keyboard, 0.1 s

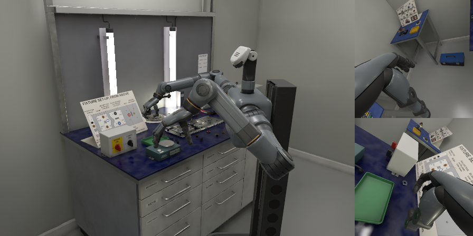R -174 600 1792, -1 100 -2, -88 -2 -48, 22, tips 17 19 107, 26 73 109, 6 44 75, -13 40 67. L -12 406 948, 0 100 0, 100 0 -1, 96, tips 17 13 122, 29 -106 123, 6 -107 125, -18 -107 121. Base. Camera 733, 0 32 95, 100 0 0

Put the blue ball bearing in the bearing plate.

R> a14 r2 s11 e4 x1
